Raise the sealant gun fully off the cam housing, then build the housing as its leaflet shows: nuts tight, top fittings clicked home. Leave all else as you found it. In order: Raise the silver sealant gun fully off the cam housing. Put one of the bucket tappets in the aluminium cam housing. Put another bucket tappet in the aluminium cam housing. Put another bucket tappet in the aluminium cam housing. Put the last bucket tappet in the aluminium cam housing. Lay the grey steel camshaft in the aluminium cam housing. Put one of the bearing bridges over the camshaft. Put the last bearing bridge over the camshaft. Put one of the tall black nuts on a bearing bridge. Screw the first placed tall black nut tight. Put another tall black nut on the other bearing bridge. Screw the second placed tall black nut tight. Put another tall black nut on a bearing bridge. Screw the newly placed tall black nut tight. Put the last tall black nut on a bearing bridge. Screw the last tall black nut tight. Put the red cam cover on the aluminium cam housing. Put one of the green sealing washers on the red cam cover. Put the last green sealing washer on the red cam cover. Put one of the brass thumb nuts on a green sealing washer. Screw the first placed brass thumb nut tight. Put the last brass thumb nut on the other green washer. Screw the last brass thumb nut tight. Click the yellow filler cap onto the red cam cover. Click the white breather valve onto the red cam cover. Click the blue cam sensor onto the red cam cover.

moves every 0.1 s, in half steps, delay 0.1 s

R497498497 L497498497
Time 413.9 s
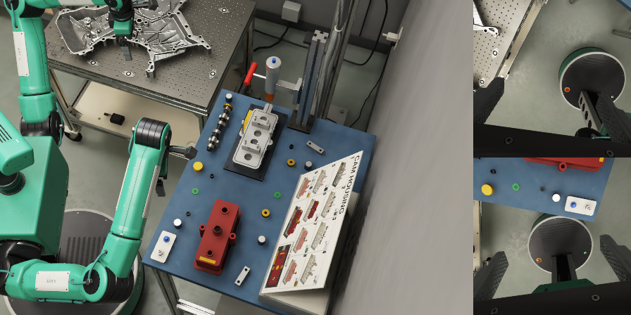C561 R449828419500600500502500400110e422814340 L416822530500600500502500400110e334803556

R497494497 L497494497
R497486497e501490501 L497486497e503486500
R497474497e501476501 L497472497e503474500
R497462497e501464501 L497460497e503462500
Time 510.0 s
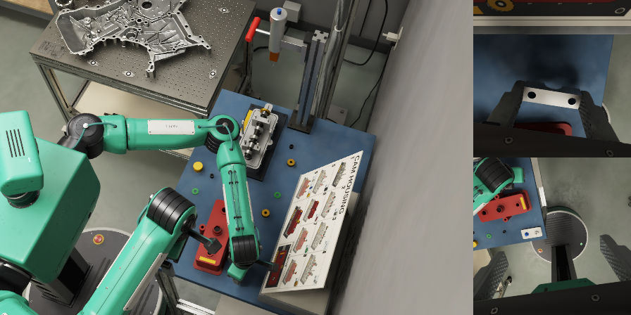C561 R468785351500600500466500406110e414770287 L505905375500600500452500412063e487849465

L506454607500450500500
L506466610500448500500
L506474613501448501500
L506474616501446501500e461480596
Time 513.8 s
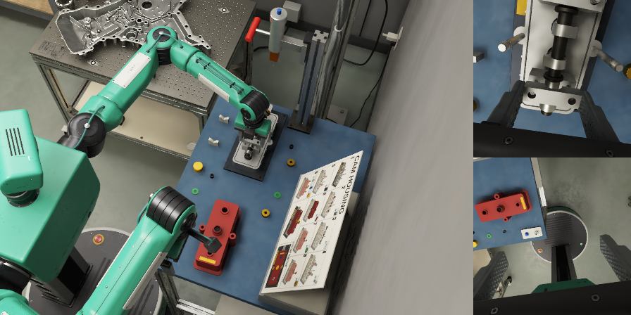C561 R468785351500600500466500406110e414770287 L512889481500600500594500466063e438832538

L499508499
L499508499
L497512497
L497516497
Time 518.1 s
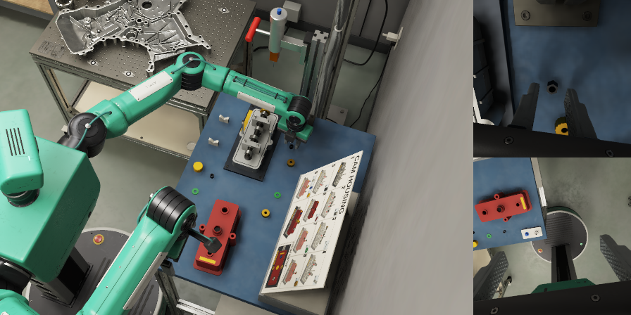C561 R468785351500600500466500406110e414770287 L549909490499600500587500451031e461842520

L499508499
hold
hold
L496496499500500500469
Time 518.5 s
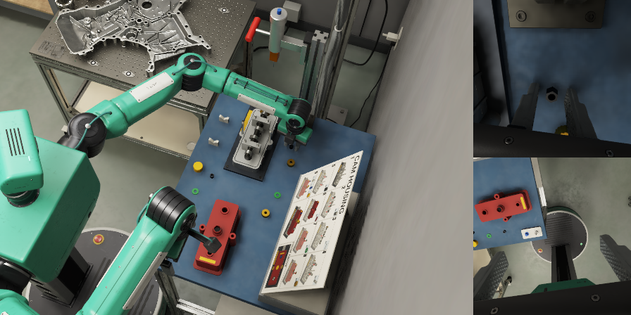C561 R468785351500600500466500406110e414770287 L549912490500600500587500450031e461843520

hold
hold
L499496499
hold
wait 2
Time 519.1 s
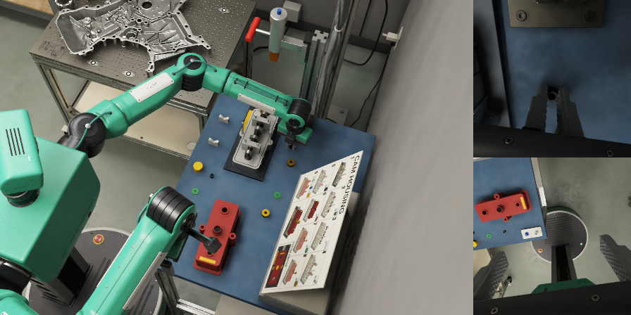C561 R468785351500600500466500406110e414770287 L549911490500600500587500450012e461843520

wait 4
L496468499
L494438497
L493408496500496500500
L489394497500492500500
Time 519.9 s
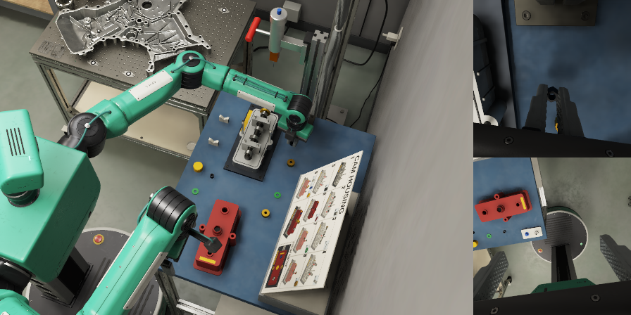C561 R468785351500600500466500406110e414770287 L548904490500600500587500451012e460841521

L482384496500482500500
L470390493500472500500e490470513
L453410488500452500500e479474521
L441440486500434500500e470484527
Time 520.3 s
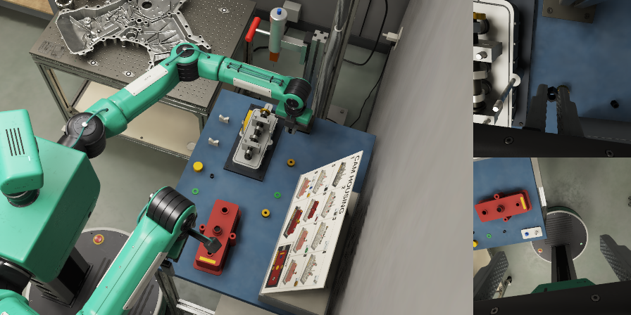C561 R468785351500600500466500406110e414770287 L544881489500600500594500465012e458835524

L439468493500422500500e470490527
L445488505499420501500
L453498519499422501500
L463498528500424500500
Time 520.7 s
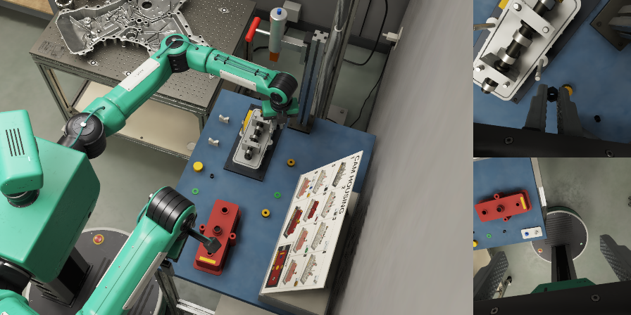C561 R468785351500600500466500406110e414771287 L532875489500600500598500520012e451832530

L473498538500430500500
L480500545500436500500
L486504543500444500500
L487508535500452500500
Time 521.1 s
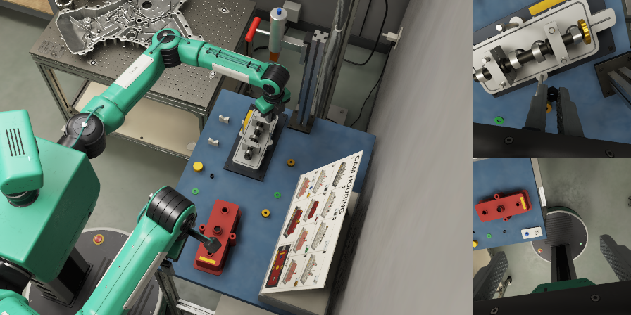C561 R468785351500600500466500406110e414771287 L528876498500600500577500564012e444831535

L489520528501464501500
L489528520501474501500
L494530511501484499500
L496524504
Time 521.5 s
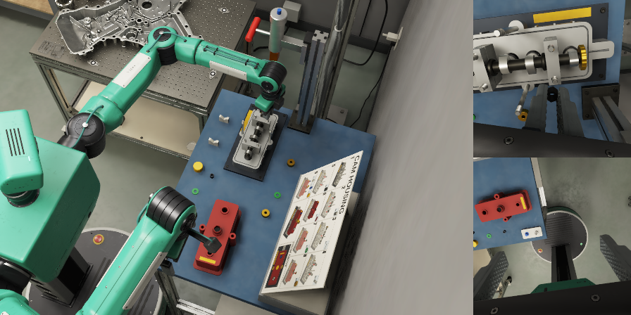C561 R468785351500600500466500406110e414771287 L526881503500600500558500581012e440832537

L497514500
L497506497
hold
hold
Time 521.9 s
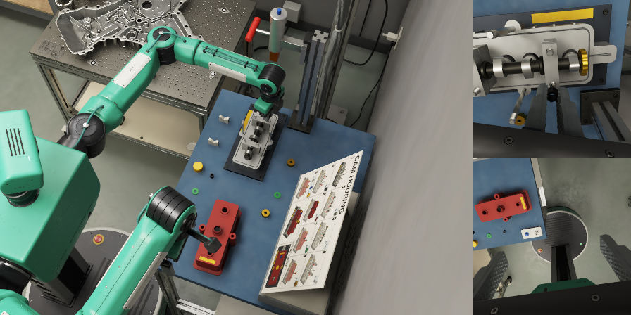C561 R468785351500600500466500406110e414771287 L526884503500600501557499582012e439832538

hold
L497498500
L499500501499500501500
L500504503
L500506500
L499506499
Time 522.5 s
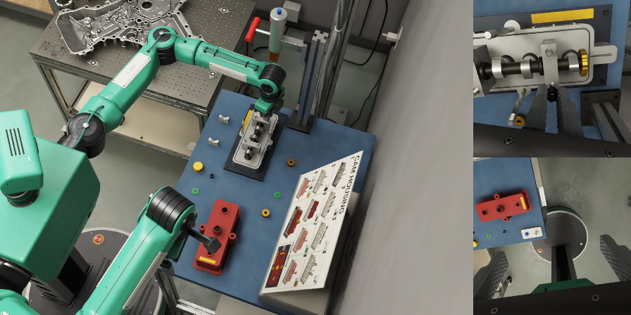C561 R468785351500600500466500406110e414771287 L526885504499600500558500582012e439832538

L499506499
L497506497
L496506499
L497508497
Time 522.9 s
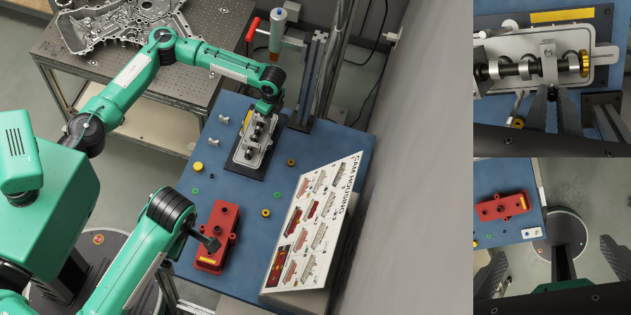C561 R468785351500600500466500406110e414771287 L526886504499600500558500582012e440832538

L499508499
L499508499
L497510497
L499512496
